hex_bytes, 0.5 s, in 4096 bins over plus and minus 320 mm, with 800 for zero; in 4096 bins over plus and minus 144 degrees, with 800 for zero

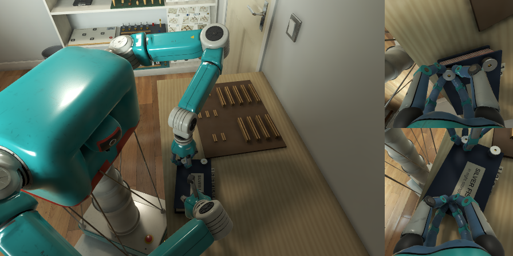R -6 730 349, -27 76 59, 86 46 -20, 4, tips 0 -9 124, 9 0 123, 0 8 123, -8 0 123. L -31 732 505, -1 100 0, 90 1 44, 19, tips 0 17 122, 16 0 122, 0 -16 122, -16 0 122. Base. Camera 1549, 0 74 67, 100 0 0

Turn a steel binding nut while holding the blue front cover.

800800800800800800E448008008008008008008008068017FB8008068037FB8007FA7FE89AF6A800800800800800800800800800800800800800800800
